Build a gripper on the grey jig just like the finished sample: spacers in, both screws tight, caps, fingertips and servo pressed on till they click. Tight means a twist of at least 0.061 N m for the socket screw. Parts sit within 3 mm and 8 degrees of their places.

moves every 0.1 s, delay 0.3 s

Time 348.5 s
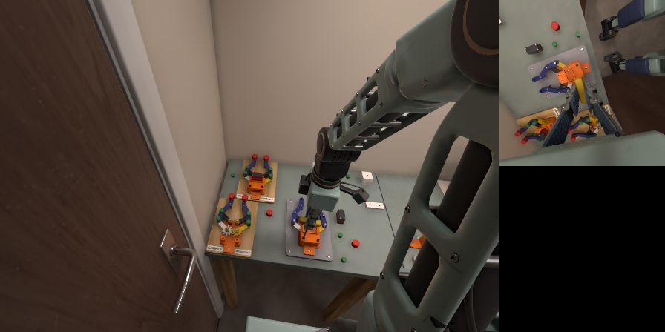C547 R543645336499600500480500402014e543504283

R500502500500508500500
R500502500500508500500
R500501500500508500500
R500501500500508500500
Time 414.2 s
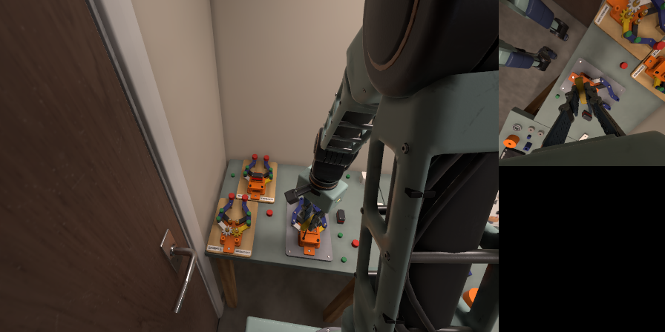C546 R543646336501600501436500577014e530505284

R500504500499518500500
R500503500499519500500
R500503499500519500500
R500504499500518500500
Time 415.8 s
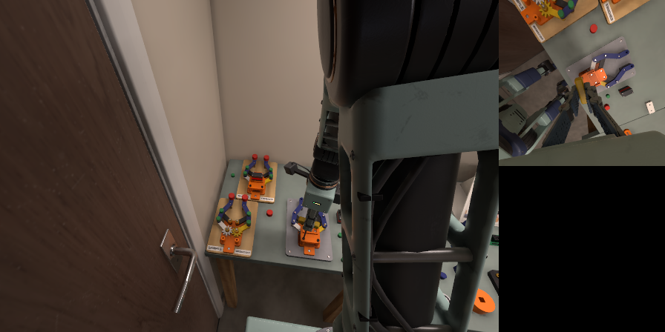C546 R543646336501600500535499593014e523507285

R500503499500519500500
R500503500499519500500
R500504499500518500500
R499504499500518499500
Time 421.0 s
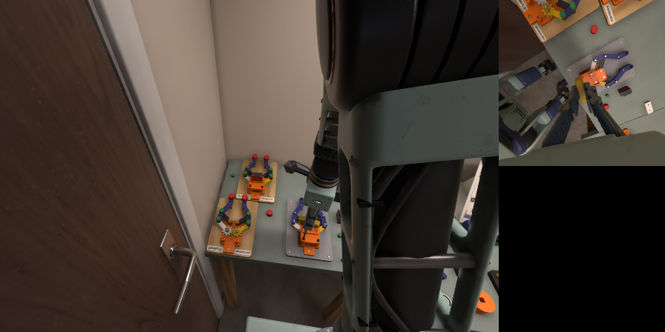C547 R543644336501600500526500597014e523506283

R499500499500456500500
R501500500500455501500
R501500501500455501500
R500500500500455500500
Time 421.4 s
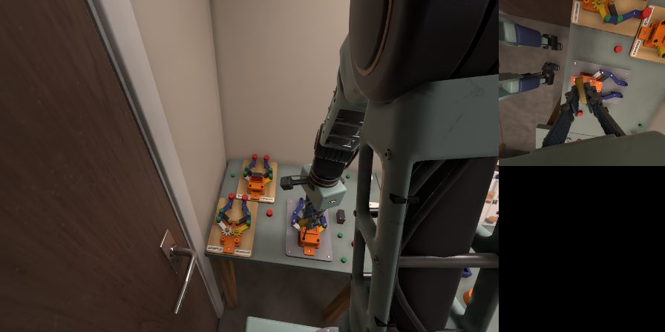C547 R543644336501600500467501595014e528505283

R499500500500455500500
R499500500500455500500
R500499500500455500500
R500499499500456500500
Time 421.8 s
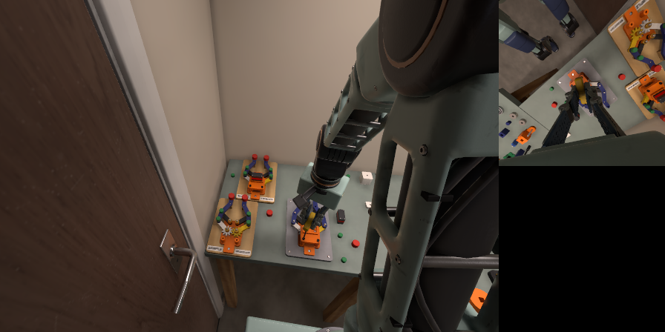C547 R543644336500600500411500545014e532505283

R500500500500455500500
R500500500500454500500
R500500500500455500500
R500500500500455500500
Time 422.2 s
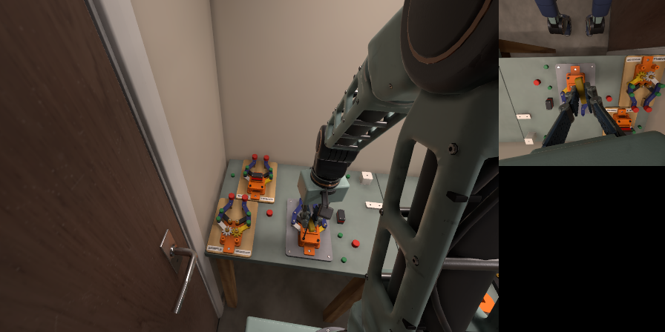C547 R543644336500600501402500480014e535504282

R500500500500456500500
R500500500500466500500
R500500500500484500500
R500500500500496500500
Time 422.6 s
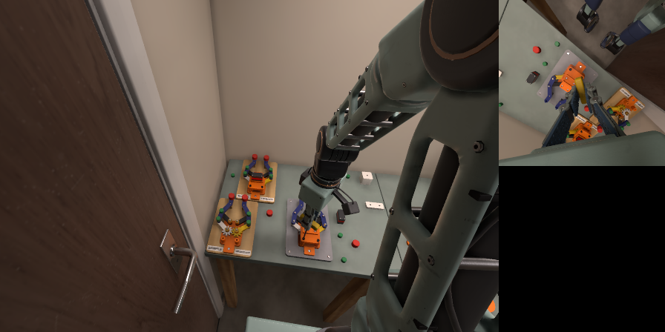C547 R543644336500600500438500421014e538504282

hold
hold
hold
hold
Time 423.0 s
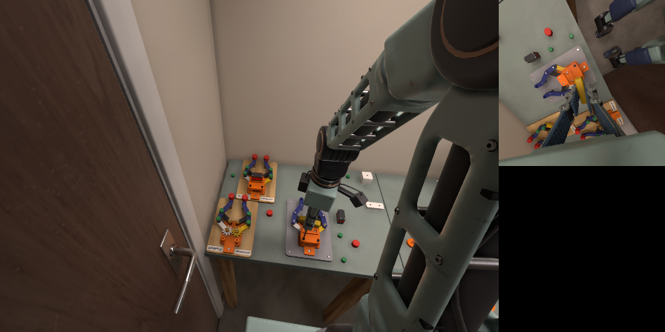C547 R543644336500600500465500406014e540504282

hold
hold
hold
R500500501
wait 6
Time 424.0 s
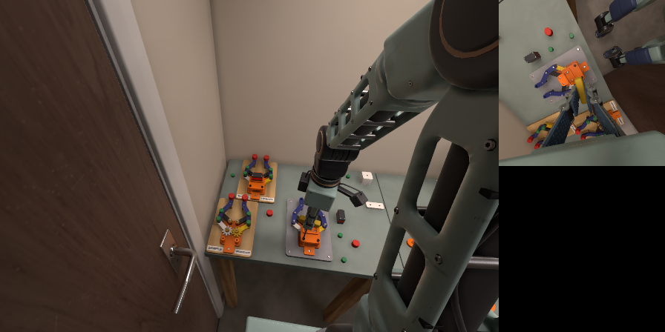C547 R543644336500600500465500406014e540504283

R500501500
R500502500
R501502499
R501502500
R500502500
R499502500
R499502500
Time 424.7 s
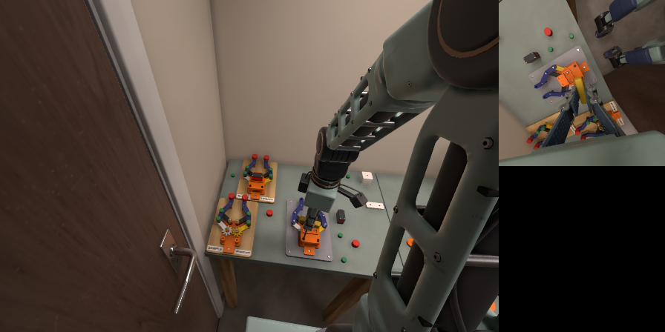C547 R543645336500600500465500406014e540504283

R500502500
hold
hold
hold
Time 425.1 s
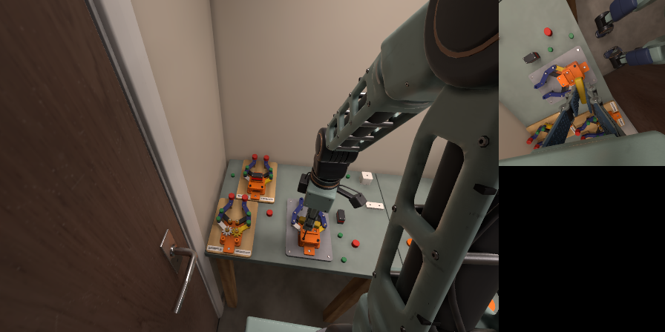C547 R543645336500600500465500406014e540505284

R500500500
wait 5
R500501500
R500502500
hold
R500502500500502500500
R500502500500505500500
R500502500500507500500
R500502500500508500500
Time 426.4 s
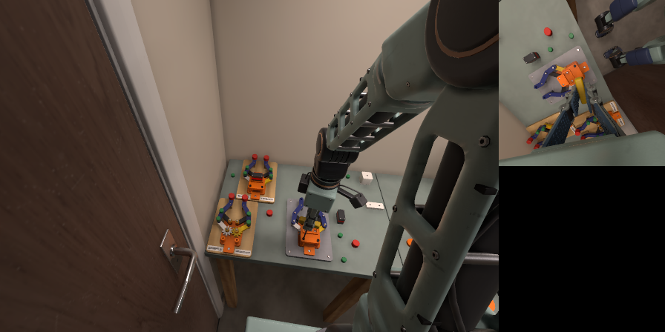C547 R543645336500600500465500406014e540504284

R500502500500508500500
R500501500500508500500
R500501500500508500500
R500502500500509500500
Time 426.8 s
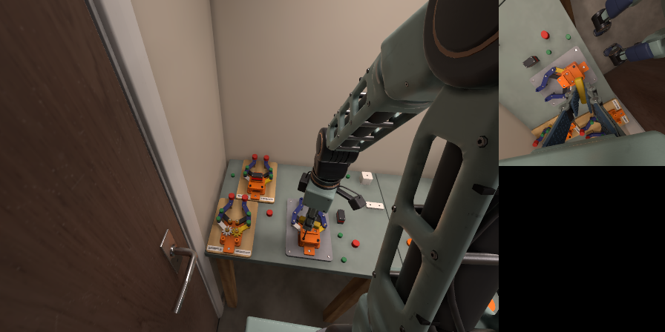C547 R543645336500600500457500410014e539504284

R500502500500509500500
R500502500500508500500
R500502500500508500500
R500501500500508500500
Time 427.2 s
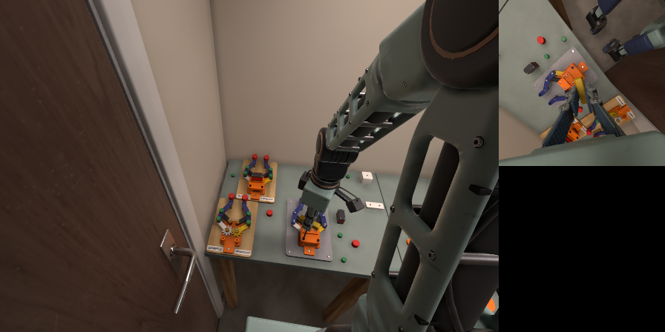C547 R543645336500600500446500416014e539504284

R500501500500508500500
R500502500500508500500
R500502500500509500500
R500502500500509500500
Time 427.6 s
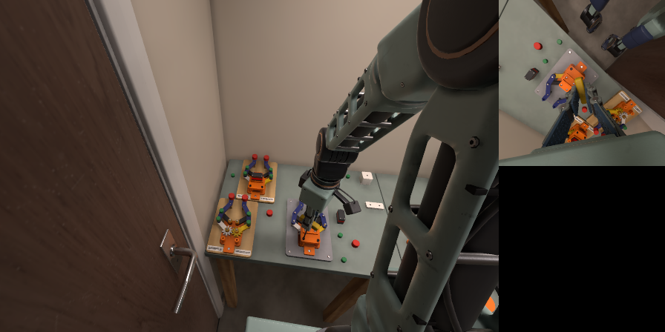C547 R543645336500600500436500423014e538504284

R500502500500508500500
R500501500500508500500
R500502500500508500500
R500502500500508500500
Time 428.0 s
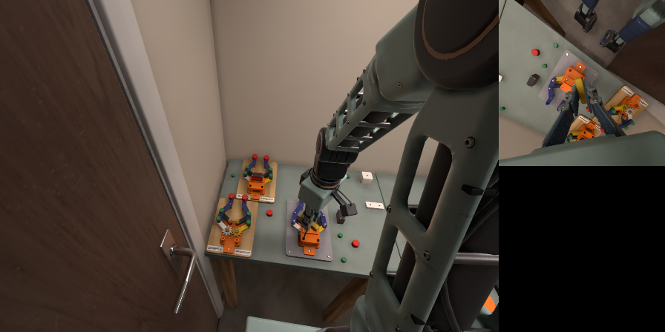C547 R543645336500600500428500431014e538505284

R500502500500508500500
R500501500500508500500
R500501500500508500500
R500502500500508500500
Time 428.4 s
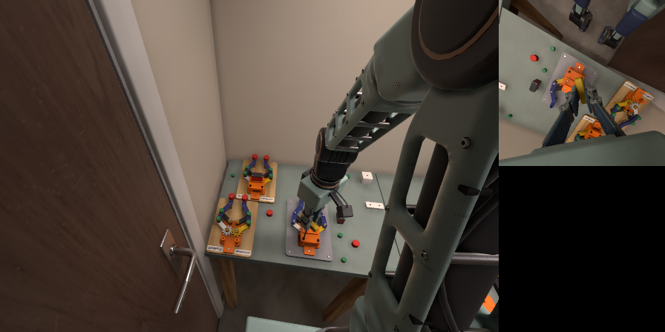C547 R543645336500600500419500441014e537505284

R500502500500508500500
R500502500500508500500
R500502500500508500500
R500501500500508500500
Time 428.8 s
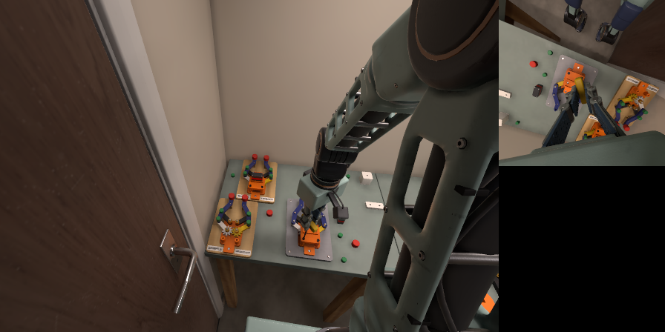C547 R543645336500600500413500451014e537505284

R500502500500509500500
R500502500500509500500
R500502500500508500500
R500501500500507500500
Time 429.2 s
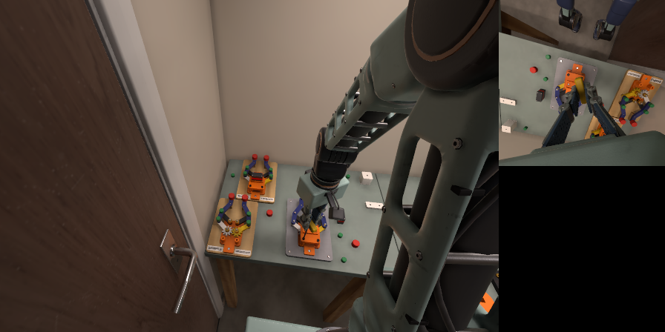C547 R543645336500600500407500462014e536505284

R500501500500508500500
R500502500500509500500
R500502500500508500500
R500502500500508500500
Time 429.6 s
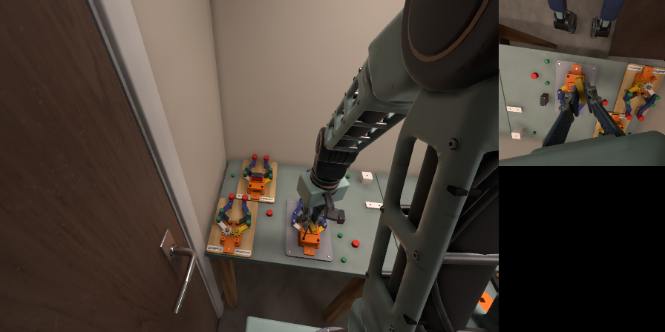C547 R543645336500600500404500474014e536505284

R500502500500508500500
R500501500500508500500
R500502500500508500500
R500502500500508500500
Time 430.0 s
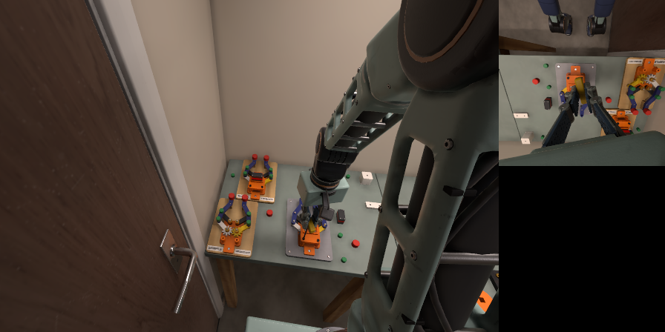C547 R543645336500600500401500484014e535505284

R500501500500508500500
R500502500500508500500
R500502500500508500500
R500501500500508500500
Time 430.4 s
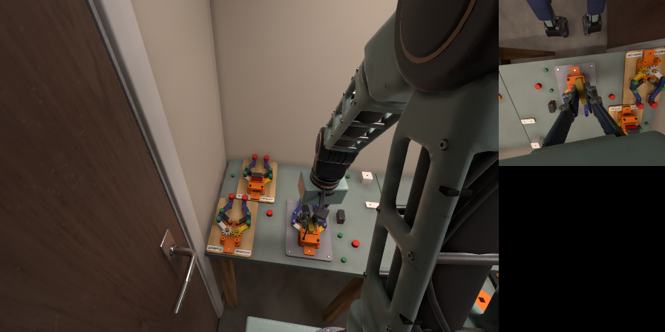C547 R543645336500600501400500498014e535505284

R500501500500508500500
R500502500500508500500
R500502500500508500500
R500502500500508500500
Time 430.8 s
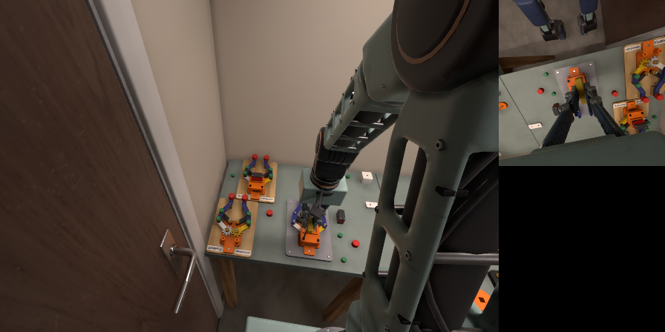C547 R543645336500600501400500509014e534505284

R500501500500508500500
R500501500500508500500
R500502500500508500500
R500502500500508500500
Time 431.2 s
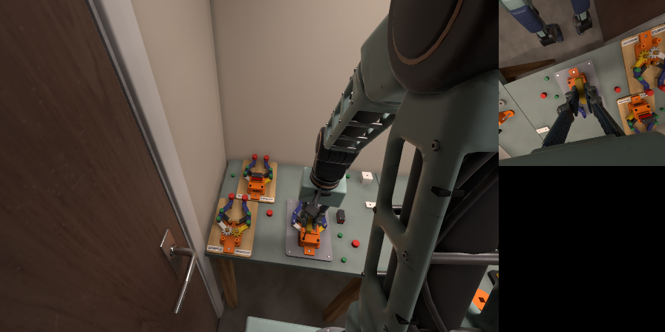C547 R543645336500600501402500521014e533505284

R500502500500508500500
R500501500500508500500
R500501500500508500500
R500502500500508500500
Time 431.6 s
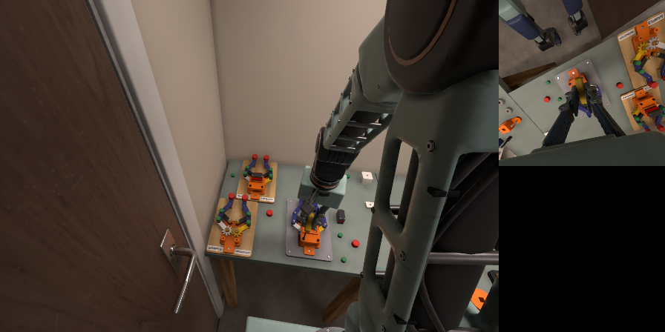C547 R543645336500600501406500534014e533505284

R500502500500508500500
R500501500500509500500
R500501500500508500500
R500502500500508500500
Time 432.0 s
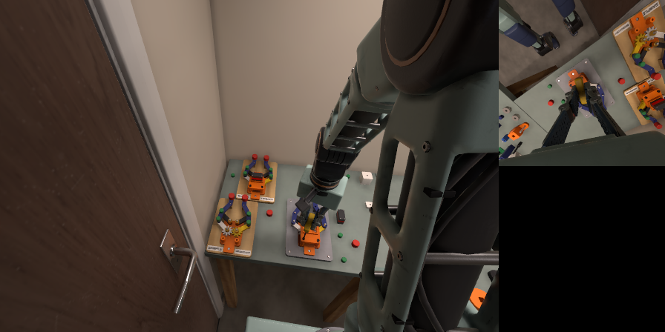C547 R543645336500600501411500545014e532505284

R500502500500506500500
hold
hold
hold
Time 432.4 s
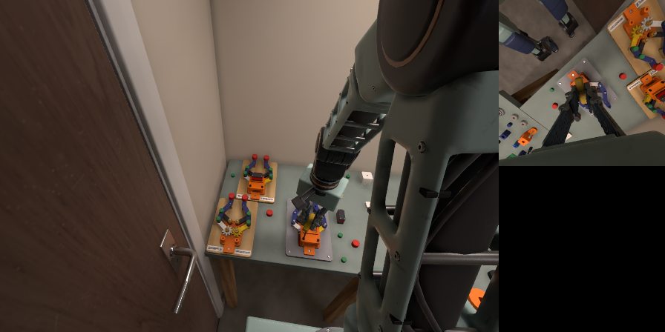C547 R543645336501600501417500556014e532505284

hold
hold
hold
R500501500
hold
R500502500
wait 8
R500503500
R500503500500502500500
R500503500500512500500
R500504500500523500500
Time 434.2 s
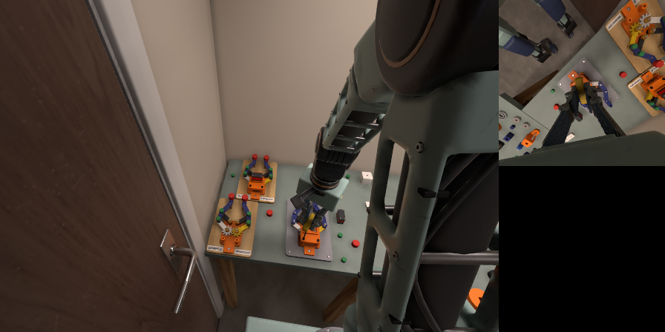C547 R543645336501600501418500558014e532505284

R500503500500527500500
R500503500500528500500
R500503500500529500500
R499503500500528499500
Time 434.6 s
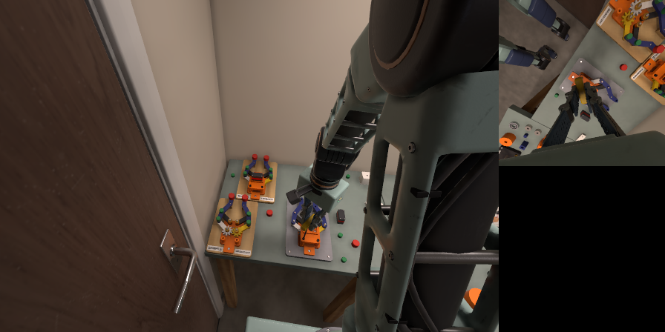C546 R543645336501600501434500575014e531505284

R499504500500529499500
R500503500500529500500
R501503500500529501500
R500503500500528500500
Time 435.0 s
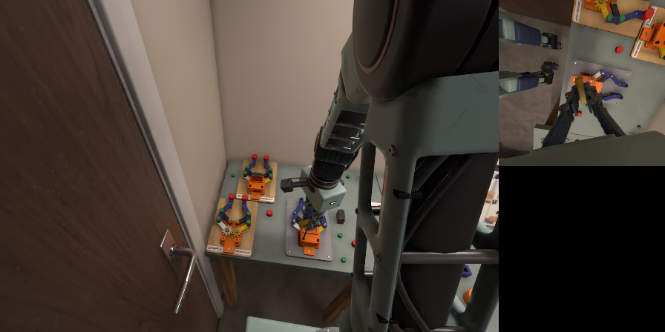C547 R543645336501600500465500594014e528506284

R499503500500529499500
R499504500500529499500
R500503500500529500500
R500503500500529500500
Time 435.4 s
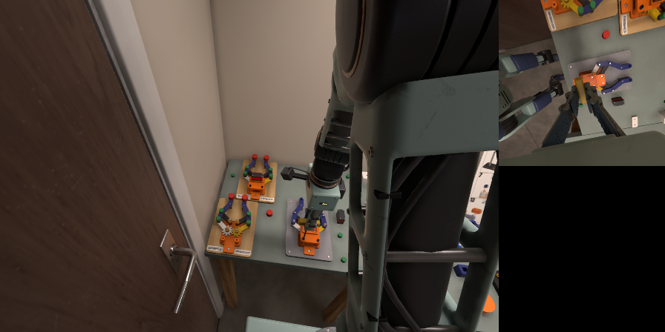C547 R543645336501600500508500600014e525506285

R500503500500528500500
R500503500500528500500
R500504500500529500500
R500503500500529500500
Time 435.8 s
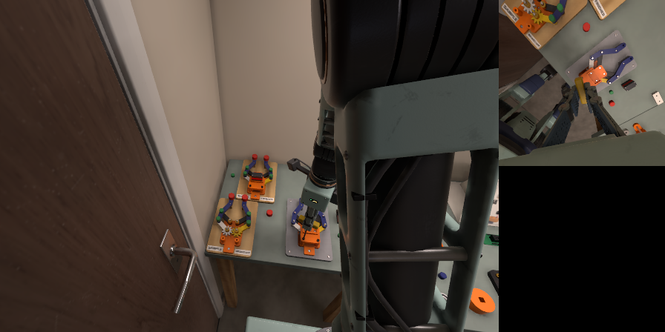C547 R543645336501600499553500585014e522507285

R499503500500528499500
R499503500500529499500
R500503499501529500500
R500503499501528500500
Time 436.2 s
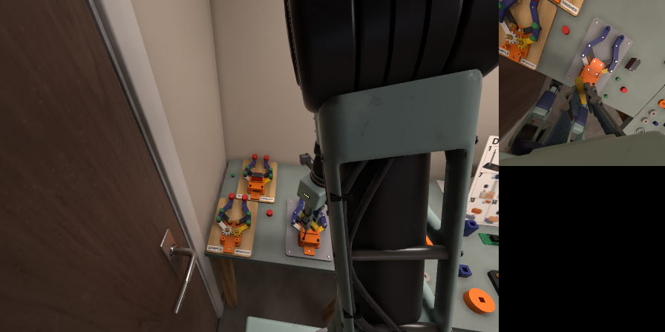C547 R543645336500600499584500555014e519508286

R500503500500528500500
R500504501499529500500
R500503500500529500500
R499503500500528499500
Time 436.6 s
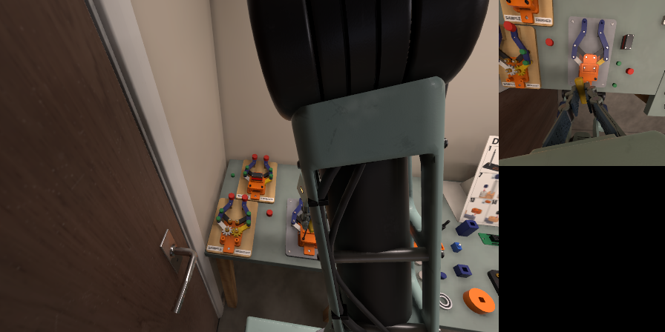C546 R543645336500600499599500515014e515509286

R499503500500528499500
R500503499500526500500
R500499499500515500500
R500498499500503500500
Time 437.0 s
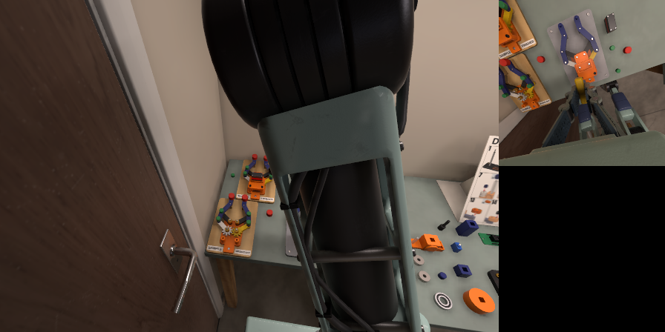C546 R543645336500600499596500473014e510511287

R500499500500497500500
R500500500500496500500
R500499500
R500497500
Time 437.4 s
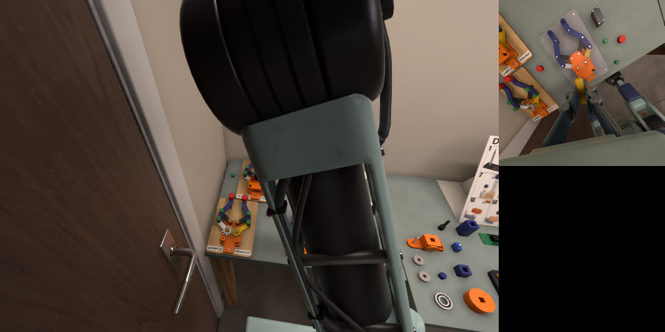C547 R543645335500600499590500457014e507512286

R500497500
R500497500
hold
hold
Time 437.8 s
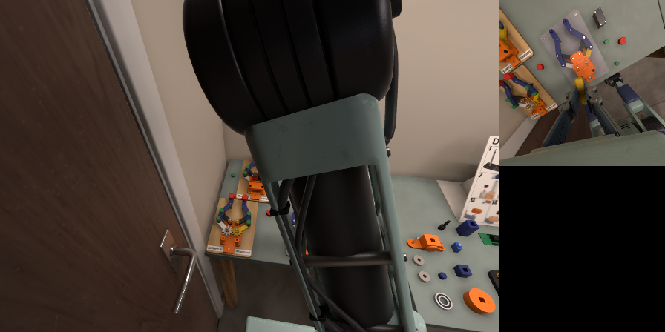C547 R543644335500600499592500460014e508512286

hold
R500500500
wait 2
Re496502501
R500500500500490500500e495502501
R500500500500472500500
R500500500500461500500
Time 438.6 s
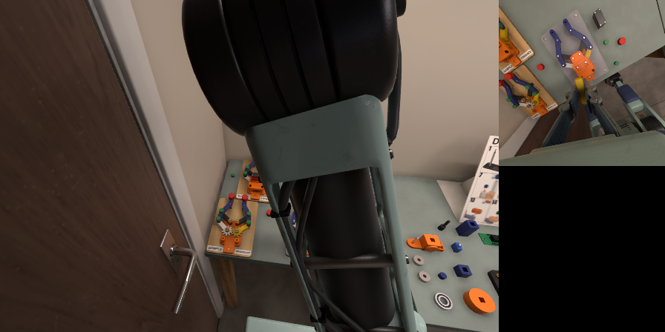C547 R543644336500600499592500460014e508511285

R500500500500458500500
R500500500500457500500
R501500500500456501500
R501500500500457501500
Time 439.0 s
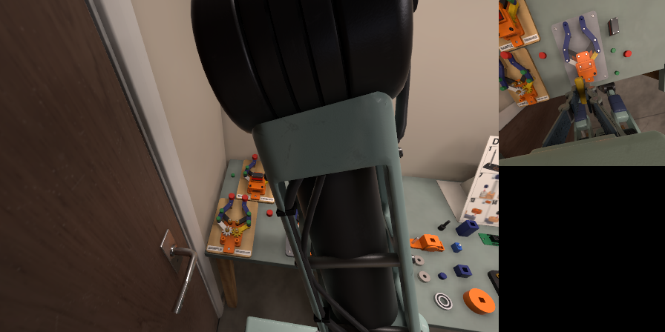C547 R543644335500600499600500494014e510510285

R500499500500457500500
R500499500500457500500
R500500500500456500500
R500500500500456500500
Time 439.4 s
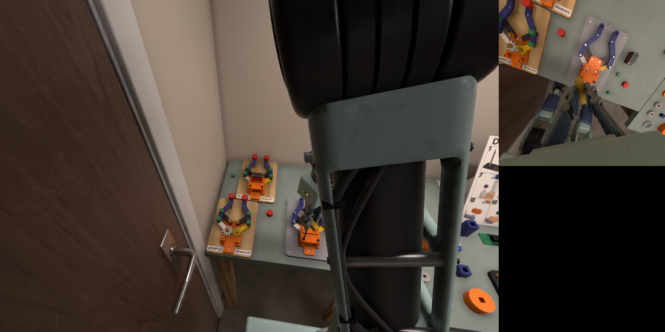C547 R543644335500600499582500557014e517508284

R499500500500457500500
R500500500500458500500
R500500500500457500500
R501500500500456501500
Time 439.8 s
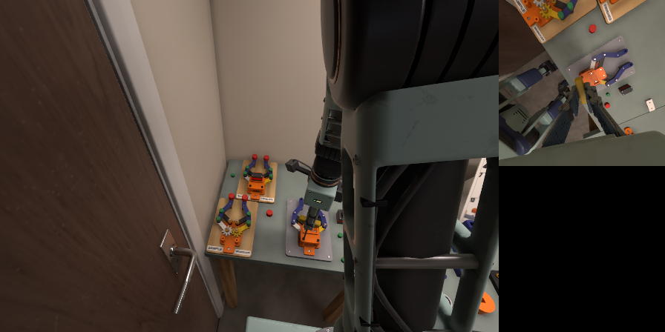C547 R543644335501600500529500596014e523506283

R501500500500456501500
R500500500500457500500
R500500500500457500500
R500500500500457500500
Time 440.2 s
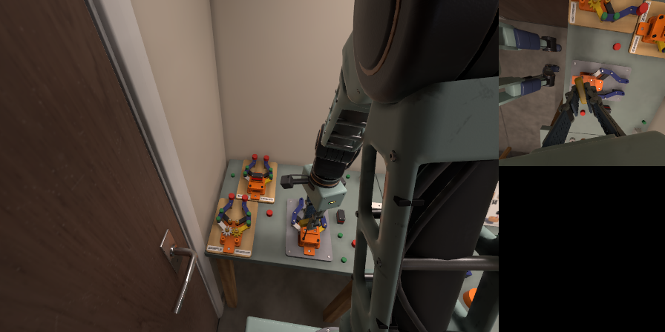C547 R543644335501600500465500594014e528505283

R500500500500457500500
R500500500500457500500
R499500500500456500500
R499499500500456500500
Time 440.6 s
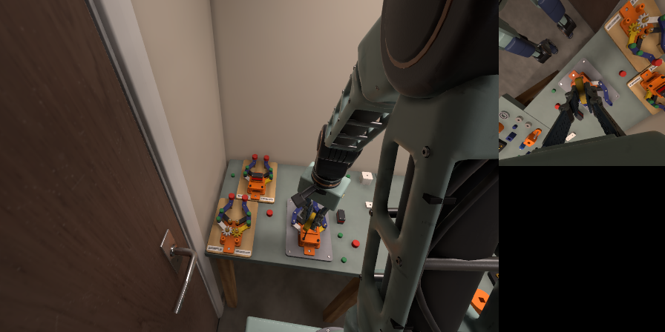C547 R543644336500600501415500552014e532504282

R500499500500456500500
R500500500500457500500
R500500500500456500500
R500500500500456500500
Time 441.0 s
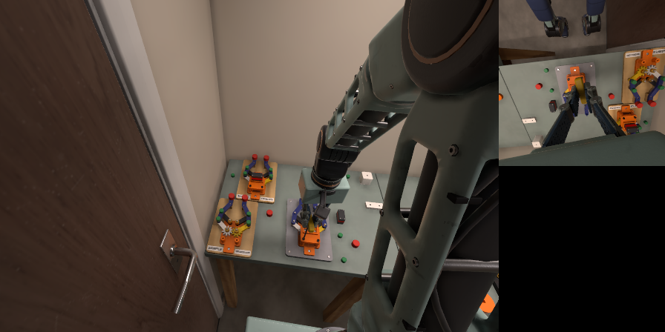C547 R543644335500600501401500489014e535504282

R500500500500456500500
R500500500500457500500
R500500500500457500500
R500500500500457500500
